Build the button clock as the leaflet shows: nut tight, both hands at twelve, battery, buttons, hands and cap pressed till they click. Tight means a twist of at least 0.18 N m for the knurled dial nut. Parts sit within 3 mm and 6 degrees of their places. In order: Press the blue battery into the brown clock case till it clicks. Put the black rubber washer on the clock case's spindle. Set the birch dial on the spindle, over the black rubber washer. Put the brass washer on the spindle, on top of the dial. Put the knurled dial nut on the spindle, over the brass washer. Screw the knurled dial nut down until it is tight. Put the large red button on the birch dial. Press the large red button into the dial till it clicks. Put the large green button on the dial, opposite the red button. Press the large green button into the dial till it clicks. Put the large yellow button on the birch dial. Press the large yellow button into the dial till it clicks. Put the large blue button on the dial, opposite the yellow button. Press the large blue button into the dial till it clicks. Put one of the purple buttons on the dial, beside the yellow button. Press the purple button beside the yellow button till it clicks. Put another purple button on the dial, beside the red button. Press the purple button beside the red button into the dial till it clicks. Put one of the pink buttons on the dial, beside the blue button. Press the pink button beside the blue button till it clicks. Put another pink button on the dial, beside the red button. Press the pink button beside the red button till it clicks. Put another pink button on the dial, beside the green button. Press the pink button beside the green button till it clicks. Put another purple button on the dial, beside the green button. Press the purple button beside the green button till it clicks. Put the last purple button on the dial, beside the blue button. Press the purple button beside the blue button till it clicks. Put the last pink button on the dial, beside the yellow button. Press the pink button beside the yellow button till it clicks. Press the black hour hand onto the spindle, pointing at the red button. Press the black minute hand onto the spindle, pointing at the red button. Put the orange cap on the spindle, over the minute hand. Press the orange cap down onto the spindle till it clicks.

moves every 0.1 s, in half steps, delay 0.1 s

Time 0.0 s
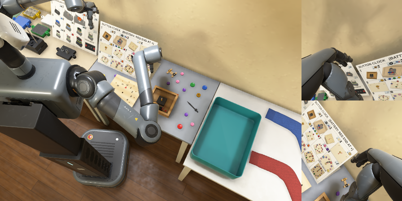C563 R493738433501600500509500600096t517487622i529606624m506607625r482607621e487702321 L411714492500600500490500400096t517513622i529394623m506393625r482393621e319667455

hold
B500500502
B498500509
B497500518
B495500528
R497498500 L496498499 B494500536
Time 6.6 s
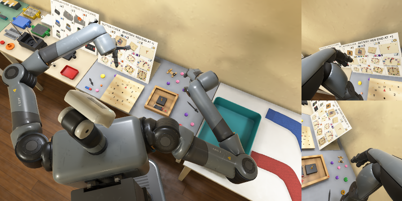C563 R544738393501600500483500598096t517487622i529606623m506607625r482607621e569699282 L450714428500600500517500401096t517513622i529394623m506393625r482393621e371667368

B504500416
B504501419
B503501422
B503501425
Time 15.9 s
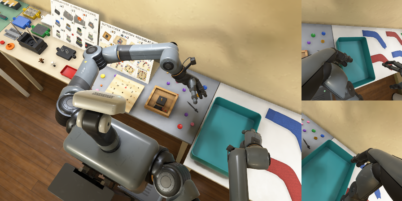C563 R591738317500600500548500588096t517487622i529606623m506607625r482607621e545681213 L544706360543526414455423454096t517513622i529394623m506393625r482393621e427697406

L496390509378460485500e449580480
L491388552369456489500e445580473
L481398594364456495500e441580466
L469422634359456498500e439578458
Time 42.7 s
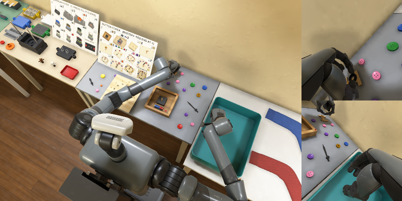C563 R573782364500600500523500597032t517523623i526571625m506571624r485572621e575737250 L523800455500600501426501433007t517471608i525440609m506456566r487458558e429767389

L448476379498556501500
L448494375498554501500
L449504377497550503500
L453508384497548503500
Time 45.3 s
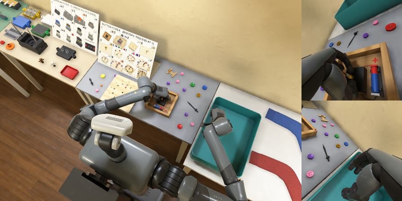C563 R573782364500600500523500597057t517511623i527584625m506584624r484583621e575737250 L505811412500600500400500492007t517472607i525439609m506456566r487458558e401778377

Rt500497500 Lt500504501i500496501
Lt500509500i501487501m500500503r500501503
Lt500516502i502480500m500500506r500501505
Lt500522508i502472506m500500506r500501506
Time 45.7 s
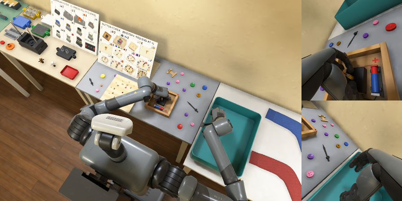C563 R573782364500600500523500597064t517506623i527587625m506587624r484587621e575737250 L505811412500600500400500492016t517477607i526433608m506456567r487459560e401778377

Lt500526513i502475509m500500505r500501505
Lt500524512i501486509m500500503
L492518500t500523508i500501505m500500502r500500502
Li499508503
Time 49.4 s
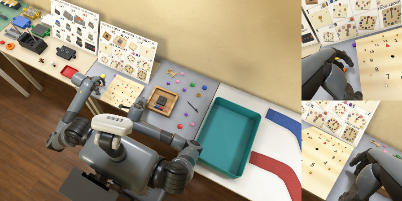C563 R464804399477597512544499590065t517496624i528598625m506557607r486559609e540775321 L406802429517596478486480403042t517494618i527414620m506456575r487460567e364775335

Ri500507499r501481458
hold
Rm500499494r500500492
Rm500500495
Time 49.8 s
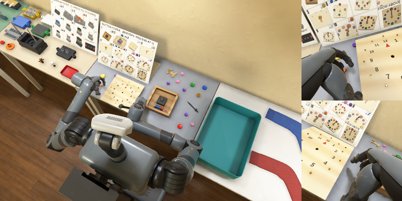C563 R464804399477597512544499590071t517487622i529605624m506544580r487540568e540775321 L406802429517596478486480403042t517494618i527414620m506456575r487460567e364775335

Rt500505501i499495501
Rt500511502i499489501
Rt500513502i499489501
Rt500512501i499488497
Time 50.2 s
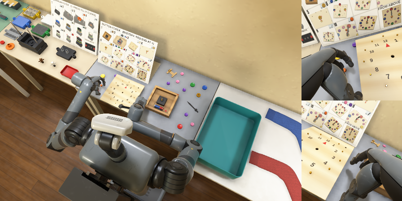C563 R464804399477597512544499590058t517495623i528595625m506544575r487540567e540775321 L406802429517596478486480403042t517494618i527414620m506456575r487460567e364775335

hold
Ri499495496
Rt500502496i500498497
Rt500501497
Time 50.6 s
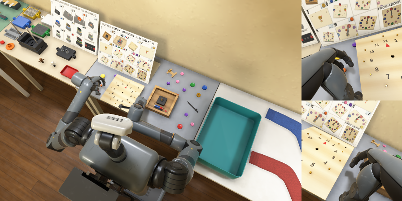C563 R464804399477597512544499590045t517504624i527586621m506544575r487540567e540775321 L406802429517596478486480403042t517494618i527414620m506456575r487460567e364775335

Rt500503496i500499500
Rt500504500i500496499m500500499r500500499
Rt500500499i500500499m500500499r500501500
Rt500501500i500499500r500501500
R496510501t500504499i500497500m500500499r500500499 L500512500
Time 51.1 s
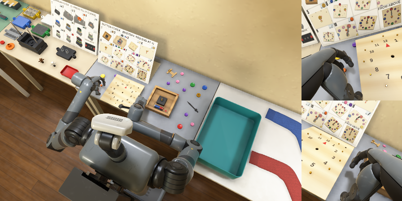C563 R464804399477597512544499590041t517507621i527584620m506544574r487541566e540775321 L406802429517596478486480403042t517494618i527414620m506456575r487460567e364775335

R491526504t500500497i500502500m500500501r500499500 L501532502
R491536506 L503546503
R495540503t500497498r500500501 L502546501
R496530501i500501500 L504532499
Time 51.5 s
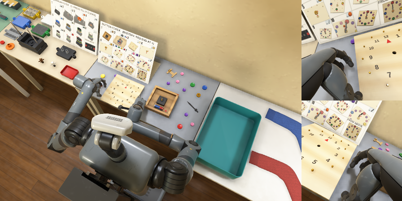C563 R462811401477597512544500590041t517507618i527586620m506544575r487540566e538776320 L406810430518596477486479403042t517494618i527414620m506456575r487460567e365776334

R493514504 L507514496
R489502505 L511502495
R491500504 L511500493
R495500503 L507500496500498500500
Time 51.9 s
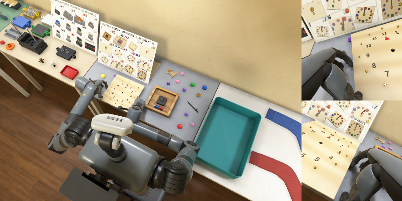C563 R461813401477597512544500590042t517507618i527586620m506544575r487540567e536777321 L408812429517596478487480403042t517494618i527414620m506456575r487460567e366777333

hold
R496498501i500501500
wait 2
R494498502i500502500 L505500497
hold
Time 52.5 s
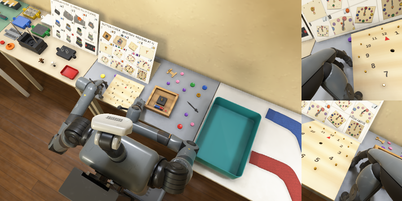C563 R461813402477597512544499590042t517507618i527585620m506544575r487540567e535777321 L408812429517596478488480403042t517494618i527413620m506456575r487460567e366777332

R494498502 Li500502500
L506500498
Ri500502500
hold
R494496502 L506498498i500503500
R494486502i500502500e504492509 L506488498
R494474502 L506478498i500503499
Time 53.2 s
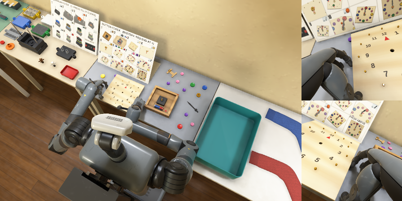C563 R461812402477597512545500589042t517507618i527586619m506544575r487540567e536776321 L408812428517596478488480403042t517494618i527413620m506456575r487460567e366777333

R494470500 L508472498i500504499
R494472500 L507472496
R494480500i500502501 L505482497
hold
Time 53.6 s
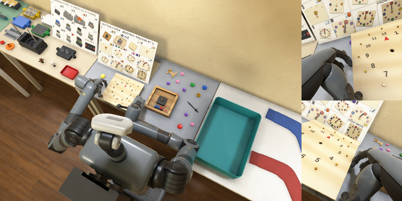C563 R461807402477597512545500589042t517507618i527586619m506544575r487540567e536776323 L408807428517596478489480403042t517494618i527414619m506456575r487460567e365776334

L506498498t500499500
Li500503501
R494494502i500500499 L508496498
R502484499 L514488496
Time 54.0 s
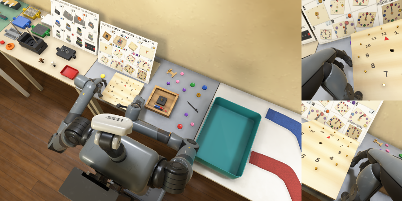C563 R461807402477597512545500589043t517507618i527587620m506544575r487540567e536776323 L408806429517596478489480403042t517493618i527413620m506456575r487460567e365776334

R510474497 L523476492
R519466493 L532466489i500504500
R528460490 L542462487t500500499
R540460487i500501501 L554464486
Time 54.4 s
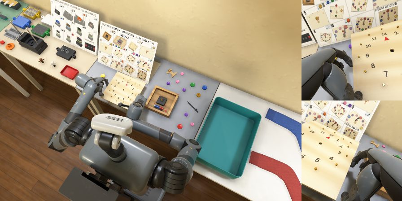C563 R466801400477597512545500589042t517507618i527586619m506544575r487540567e540775321 L413800427517596478489480403041t517493618i527414620m506456575r487460567e366777336

R550468487e544488480 L562470484
R556480485e551486472 L569482480
R561490482 L575492478
R563496481500496500500 L577496478t500501501
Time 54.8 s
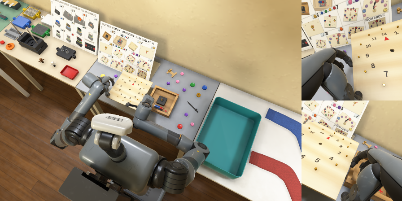C563 R479797397477597512545500589042t517506618i527586620m506544575r487540567e550773314 L426796424517596478489480403041t517493617i527414620m506456575r487460567e368778341

R563496481 L577498478
R563496481 L575498478
R564496483 L575500478
R564498483i500500499e545478453 L574500476
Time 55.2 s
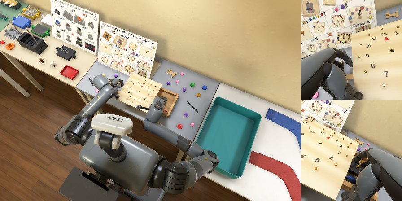C563 R494796393478597512545499590042t517506618i527586620m506544575r487540567e559771303 L441796420517596478489480403042t517494618i527414620m506456575r487460567e373780346

R563498481500496500500 L577500478
R563496481 L575498478
R563496481 L575498478499502498500
R561496482501496502500 L575498478t499499500
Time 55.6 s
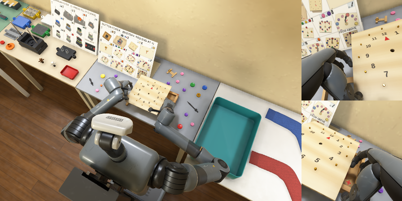C563 R507797390478597512544499590042t517506618i527585619m506544575r487540567e566767295 L454796416517596478489480403042t517494618i527414620m506456575r487460567e378782351

R562498484 L573498479
R556498485i500502501 L567500480
R546496486e523466463 L558500483i500503499
R532496489 L544498486
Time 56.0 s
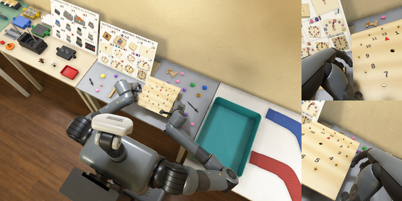C563 R521797386477597511544500590042t517506618i527586620m506544575r487540567e572761284 L468796413517596478489480403041t516493618i527414620m506456575r487460567e386785357

R521496494 L532498489
R510496497 L521498492
Lt501500500
Li500503500
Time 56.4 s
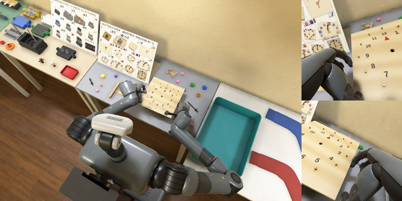C563 R526797385477597511544500590042t517506618i527586620m506544575r487540567e575756279 L473796411518596478489480403041t517493618i527414619m506456575r487460567e391785359

R492498502500496500500
Li500503501
hold
R494500500 L505502497
R494510502 L505514495499502498500i500503500
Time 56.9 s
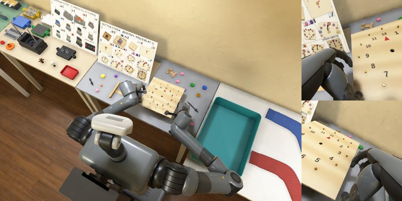C563 R526797385478597511543500590042t517506618i527586620m506544575r487540567e575757279 L473796411518596478489480403041t517493618i527414620m506456575r487460567e391786359

R494524502i500501499 L505526495
R494532502 L505532495500502500500
R494532502501494502500 L505530497
R494518502i500501500 L505520497499502498500
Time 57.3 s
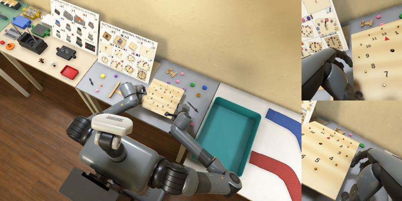C563 R526802385477597511543500590042t517506618i527586619m506544575r487540567e574759278 L473802411517596478490479403041t517493618i527414620m506456575r487460567e389786356

Li500502500
R492498500502498499500
Ri500501501 Lt499500499
hold
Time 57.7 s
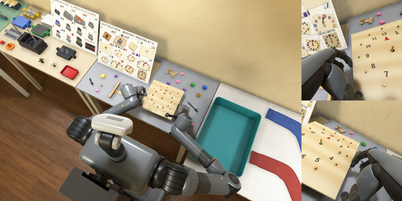C563 R526804385477597511543500590042t517506618i527586619m506544575r487540567e573759278 L473804411518596477490479403041t517493618i527414620m506456575r487460567e389786356

R492500502 Li500502499
R492508502502496501500 L505504497502502499500
R494516502503496503500 L503512497504502501500
R494520502 L505516497t500500501i500503500
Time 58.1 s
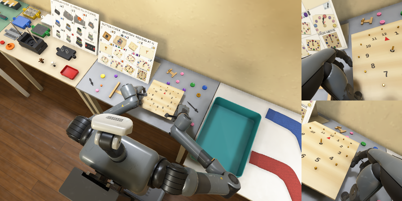C563 R526806385477597511542499591042t517506618i527586620m506544575r487540567e573760277 L473805411517596478491480403042t516493617i527414619m506456575r487460567e389786355

R494516502502496501500 L505516497
R494510502 L503512497
hold
hold
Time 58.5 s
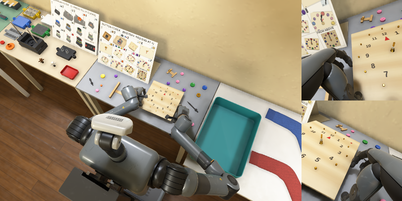C563 R526809385476596512542499591042t517506618i527586620m506544575r487540567e572761277 L473808411517596479491481402042t516493618i527414619m506456575r487460567e388786354

hold
R499496498i500500499 L498498501i500503501
R505494495 L493496504
R509488494 L489490505
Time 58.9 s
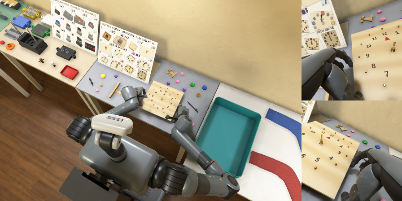C563 R527808385476596512541499591042t517506618i527586619m506544575r487540567e572760276 L473807411517596479490481402041t516493618i527416620m506456575r487460567e387786354

R511480495 L487480506
R509466496 L491466504i500498500
R508458498i500500501 L495458503
R504472499 L496472501
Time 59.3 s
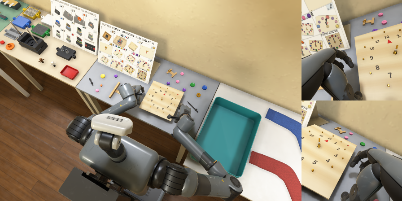C563 R529802384476596512541499591042t517506618i527586619m506544575r487540567e575757275 L471801412517596479489481402041t516493618i527415620m506456575r487460567e388785356

hold
R500498500 L500498500
hold
R500496500t500503496i500497496 L502496501t501498496i500502496
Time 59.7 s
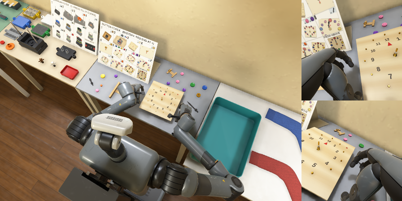C563 R529801384476596512541499591042t517506618i527586620m506544575r487540567e575756275 L470800412517596479489481402041t516493618i527415620m506456575r487460567e388785356

R507478502499500498500t500509490i499492489e510482508 L509480504t501492490i500507489
R516454506499498496500t500512490i499488490 L519466509501502502500t500488490i499511490
R530426511496496493500t500511493i499489493 L549474528505508503500t500488493i499511493e541490555
R549410514495494489500t500501500i500499500 L580492545507512504500t500490497i499510498e560484569
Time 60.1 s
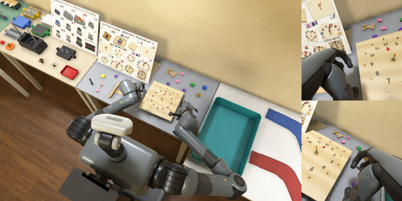C563 R531794384478597511540499592027t517516609i527576610m506544575r487540567e577752276 L474795414516597480488481402027t517484609i527424610m506456575r487460567e391785360

R574418522494490487500t501509498i500491497m500500498r500500498 L599508555508514506500t501497499i500503499
R598440528492490486500t500503500i500497500m500500499r500499500 L604518557510514506500t501492498i500507497m500500498r500500498
R613464530494490485500t501506497i500493497m500500499r500500499 L598522567512514505500t500499500i500502500m500500501r500500499
R618486531494490485500t500498500i500501501m500500501r500500501 L591524577512514505500m500500501r500500501
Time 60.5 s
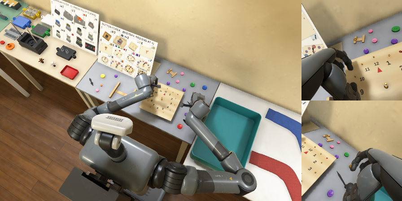C563 R552778390489599504532499595017t518523607i526569608m506544574r487540566e583736278 L497798428508599485478487403013t518475607i526433607m506456574r487460566e410780377

R615500530494490485500t500499500i500499500 L577524589511514503500t500502500i500501501m500500501r500500501
R607508528496492486500t500504499i500495498m500500498r500500498 L563524599511514503500t500493498i499508497m500500497r500500498
R577518519497494488500t499500500i500501500m500500501r500500501 L551524607511514503500t500499500i500501500m500500499r500500499
R546524511498496492500i500503501m500500501r500500501 L542524611513514503500i500497501m500500501r500500501e552448540
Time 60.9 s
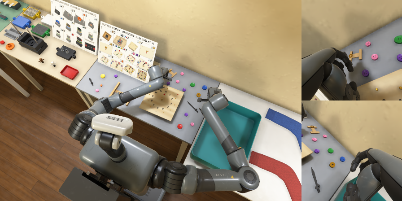C563 R573779395497600501526500597014t518524607i526566607m506544574r487540565e583734281 L510802447503599490469492405010t518473606i525437607m506456574r487460566e421773385

R520518505 L534526607513514503500m500500502r500500502
R504506501501500498500t500499501 L530526598511512501500r500500501
L523528571508510500500
L514528544508506500500
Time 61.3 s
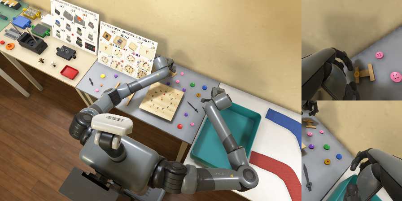C563 R577782397500600500525500597018t517523608i526570609m506544575r487540567e583735282 L518809470499600497459497409014t517475607i526432609m506456575r487460567e437760392

L505520519
hold
hold
R500500500
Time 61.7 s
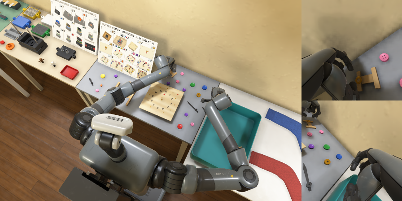C563 R577782396500600500525500597018t517523608i526570609m506544575r487540567e583735282 L519811472500600500458500409014t517475607i526432609m506456575r487460567e439759392

L500504500
L501516502
L501530502
L502534499
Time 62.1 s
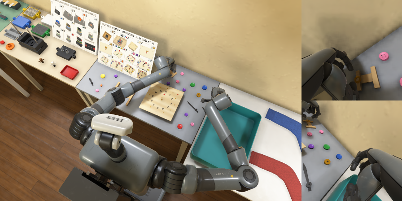C563 R577782396500600500525500597018t517523608i526570609m506544575r487540567e583735282 L519815473500600500458500409014t517475607i526432609m506456575r487460567e441759392

L500530500
L500516500
hold
hold
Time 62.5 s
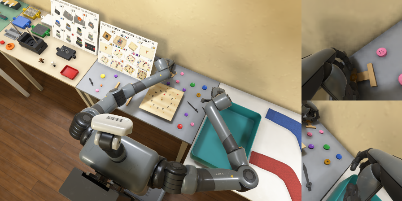C563 R577782396500600500525500597018t517523608i526570609m506544575r487540567e583735282 L519818473500600500458500409014t517475607i526432608m506456575r487460567e442759391

hold
Lt500495501i500504501
L498502501
Li500505500
L498502501t500498500i500505500
Li500505500
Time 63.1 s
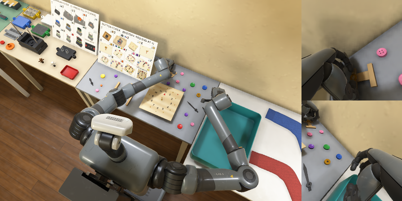C563 R577782396500600500525500597018t517523608i526570609m506544575r487540567e583735282 L519818473500600500458500409008t518471608i525436609m506456575r487460567e442759391

Lt500499500i500505500
Lt500498500i500505500
Lt500497500i500505500
Lt500501500i500501500
